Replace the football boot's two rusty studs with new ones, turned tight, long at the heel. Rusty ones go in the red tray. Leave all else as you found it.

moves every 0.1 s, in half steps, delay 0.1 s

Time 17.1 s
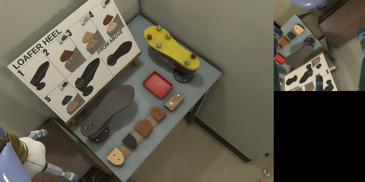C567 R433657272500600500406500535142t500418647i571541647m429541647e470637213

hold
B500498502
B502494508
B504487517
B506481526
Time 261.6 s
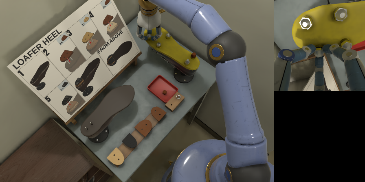C567 R500711404500600500492500400016t500483647i513508647m486508647e549639339

R499500498500592500500t500509496i490494495m509494495
R499498498500610500500t500509496i488495494m509493495
R499498498499614498500t500510495i487495493m509492494
R499498498499616498500t500511495i486495493m510491494
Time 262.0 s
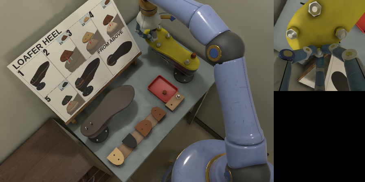C567 R500712404500600500429500429013t500485646i513506646m488508645e546638338

R499498498500616500500
R500498500500616500500
R500498500500616500500
R500498500500616500500
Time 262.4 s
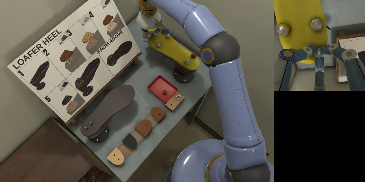C567 R501712405500600500400500505012t500486646i512506646m488508646e543637336

R499498498500616500500
R500498500500616500500
R502498499500616500500e490496495
R502498499500616500500
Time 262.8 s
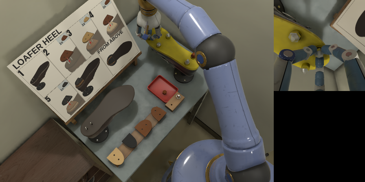C567 R501712405500600500437500578012t500486646i512506646m488508646e540636334

R500498500500616500500
R500498500499604498500m510490493
R500498500499580498500
R500498500502552499500
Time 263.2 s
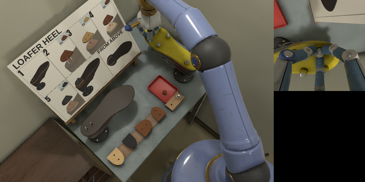C567 R501712404500600499510501600012t500486646i512507646m488508646e537636333

hold
R500498500500506500500t500508496i489496494m508491494
Rt500507497i491497496m506492496
hold
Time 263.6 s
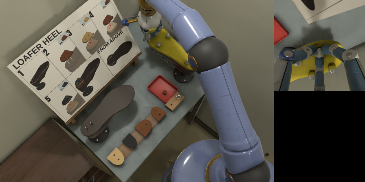C567 R501712404500600499526501597013t500486646i512507646m487507646e536636333

Rt500504499i495498498m504496498
Rt500501500i500499500m501500500
Rt500499500i501500500m500501500
Rt500499499i501501499m499501499
Rt500498499i502501499m498501499
Rt500498499i502501499m498501499
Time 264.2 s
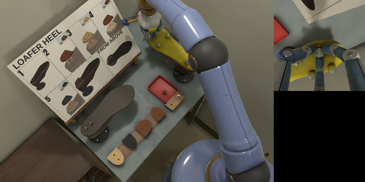C567 R501712404500600499526501597017t500483646i514508646m486509646e536636333

Rt500496500i503502500m497502500
Ri503502500
Ri503502501m498501501
Rt500498500m498500501
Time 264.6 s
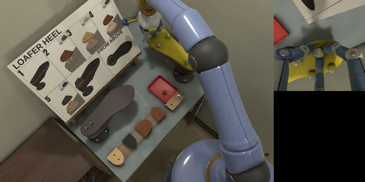C567 R501711404500600499526500597024t500480646i517509646m483511646e536636333

R502500499500488500500t500499500
R502500499500466500500
R500498500500436500500
R500498500500408500500
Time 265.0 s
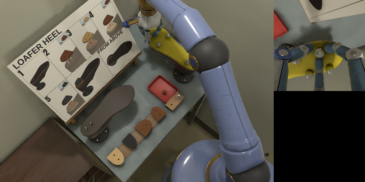C567 R501712404501600499509500600026t500479646i518510646m482510646e537636333

R500500500500392500500
R500500500500384500500
R500500500498384501500
R502500499498386501500
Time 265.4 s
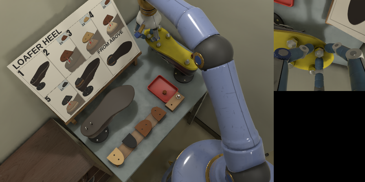C567 R501711405500600500429500570026t500479646i518510647m482510646e540636335

R502500499500384500500
R502500499500384500500e523504512
R499500498498384501500
R500500500498386501500
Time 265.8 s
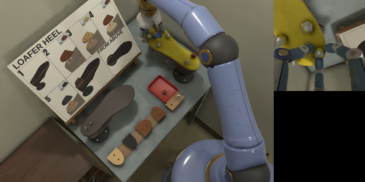C567 R501711404500600499400500494026t500479646i518510647m482510646e544637337

R498498501501384502500
R498500501501384502500
R500500500500384500500
R500500500500384500500
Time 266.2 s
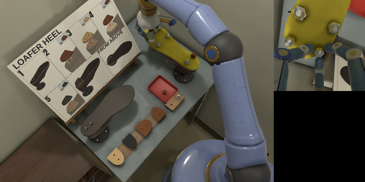C567 R500712404500600499438499422026t500479646i518510647m482510646e547639338

R502500499500396500500
R502500499500418500500
R500500500500448500500
R500500500500478500500
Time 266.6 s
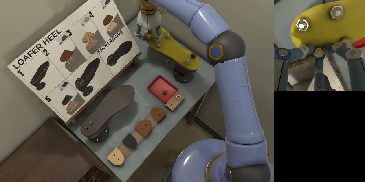C567 R500712404500600499493499400026t500479646i518510647m482510646e549640340

hold
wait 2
Rt500504500i496498500m504498500
hold
Rt500504500i496498500m504498500
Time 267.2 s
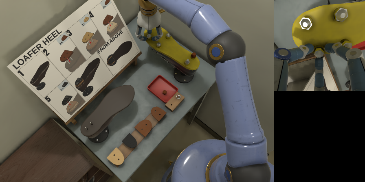C567 R500712404500600499495499400023t500481646i517509647m483510647e549640340

Rt500504500i495498500m505498500
Rt500504500i496498500m504498500
Rt500499500i498499500m501500500
R500500500500512500500t500504498i495497497m505497497
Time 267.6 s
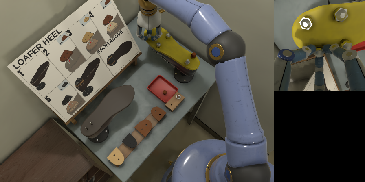C567 R500711404500600499495499400016t500483647i514508647m486508647e549640340

R500500500500534500500t500508496i490494494m511494494
R500500500500564500500t500511495i486492492m514492492
R500500500500592500500
R500498500500610500500m511491493
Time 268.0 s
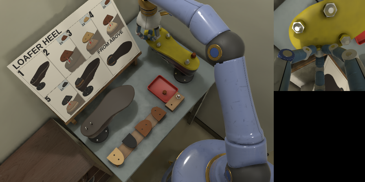C567 R500712404500600499463499407013t500485646i513506646m488508646e548639339

R502498499502614499500i486495493
R502498499502616499500e491494494
R500498500500616500500
R500498500500616500500
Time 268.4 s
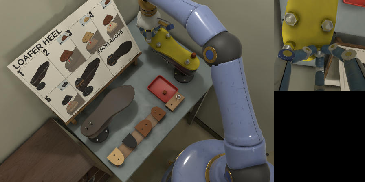C567 R501712405500600500403500474012t500485646i512506646m488508646e545638337

R502498499500616500500
R502498499500616500500
R502498499500618500500
R500498500499618498500i486495493m510490493
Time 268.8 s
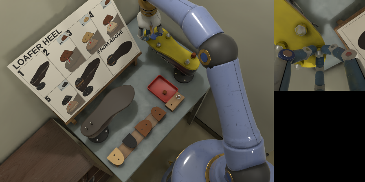C567 R501712405500600500411500545012t500485646i512506646m488508646e543636336

R500498500500616500500
R502500499500616500500
R502498499500616500500
R502498499500602500500
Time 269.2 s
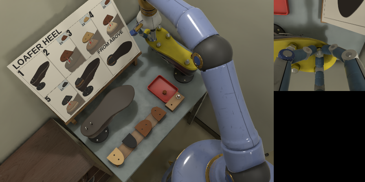C567 R501712405500600500484500599012t500485646i512506646m488508646e538636333

R501498497500582500500
R501498497500552500500
R501498497500524500500
hold
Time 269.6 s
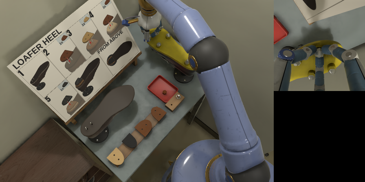C567 R501712404500600500525500597012t500486646i512506646m488508646e536635332

hold
Rt500506497i489497495m508492495
Rt500502499i496499498m503497498
Rt500499500i501500500m499500500
Rt500499500i501500500m499501500
Rt500498500i501501500m498501500
R500500500t500497500i501501500
Rt500496500i503502499m497501500
hold
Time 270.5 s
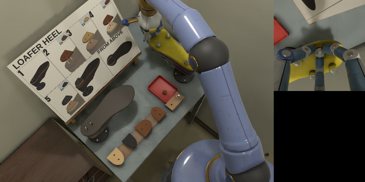C567 R501712404500600500526500597018t500483646i515508647m486509646e536635332

Ri503502500m497501500
Rt500499500
R500500500500496500500m498501500
R500500500500476500500t500499500
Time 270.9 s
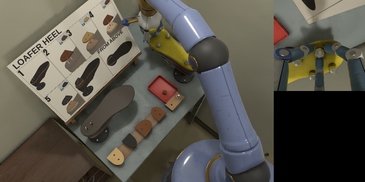C567 R501712404500600500526500597024t500480646i518510646m483510646e536635332

R502498499500452500500t500499501
R502498499500422500500
R501498502500398500500
R498500501500386500500
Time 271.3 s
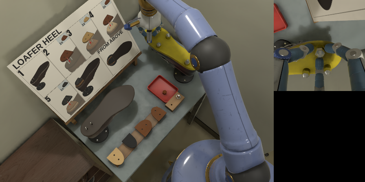C567 R501712404500600500483500599026t500479647i518510647m482511646e538635333

R501500502500384500500e522504513
R500500500500384500500
R500500500500384500500
R499500498500384500500
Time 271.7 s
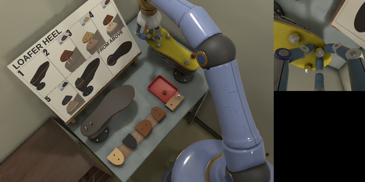C567 R501711405500600500422500563026t500479647i518510647m482511646e541636335

R500500500498386501500
R500500500498384501500
R500500500500382500500
R500498500500384500500
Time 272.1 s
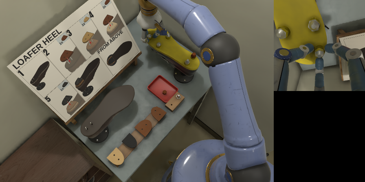C567 R501712405500600499401500484026t500479647i518510647m482511646e544637337

R500498500500384500500
R500500500500384500500
R499500498501388502500
R502500499501406502500
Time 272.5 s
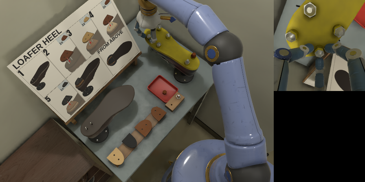C567 R500712404500600499455500411026t500479647i518510647m482511646e548639339

R501500502500432500500
R500500500500464500500e509508506
R500500500500488500500
hold
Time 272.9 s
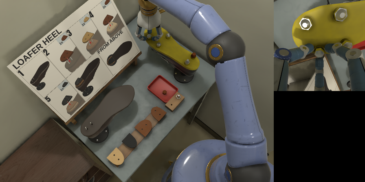C567 R500712404500600500495500400026t500479647i518510647m482511646e550640340

hold
Rt500503500i498499500m502499500
Rt500506500i496498500m504497500
hold
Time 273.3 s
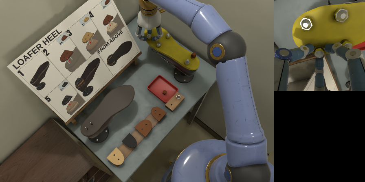C567 R501712404500600500495500400022t500481647i517510647m483510647e550640340

Rt500506500i496497500m504497500
Rt500506500i496497500m504498500
Rt500500499i496497500m501500500
Rt500504498i496498498m504498498
Rt500508495i491495494m510494494
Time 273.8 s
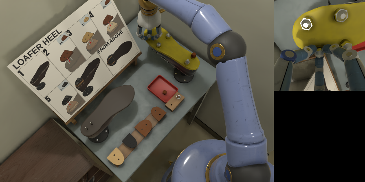C567 R501711404500600500495500400016t500484647i513508648m485509647e550640340

Rt500513494i487493492m514492492
Ri487492492m514492492
R499498498500504500500
R499498498500522500500
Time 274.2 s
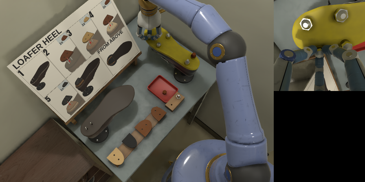C567 R501712404500600500495500400013t500486646i512507646m487508646e549640340

R500498500500548500500i487493493
R500498500500578500500
R500498500500602500500i486495493m511491494
R500498500500614500500
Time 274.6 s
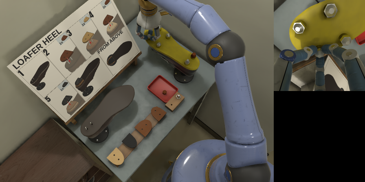C567 R500712404500600500463500407012t500487646i513506646m488509646e548640339

R500498500500616500500m510490493
R500498500500616500500
R500498500500616500500
R500498500500616500500
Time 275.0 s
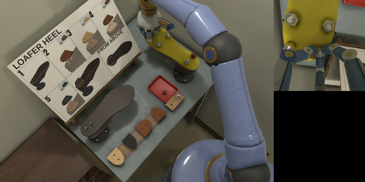C567 R501712405500600500403500474012t500487646i513506646m488508646e544637337

R500498500499616498500i485495492m509490493
R500498500499616498500
R498498501500616500500
R500498500502616499500e490494495
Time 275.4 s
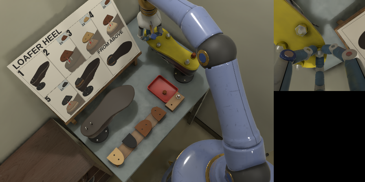C567 R501712405500600499416501555012t500486646i513506646m488508646e541636335

R500498500502616499500
R500498500500616500500
R500498500500612500500
R500498500500594500500
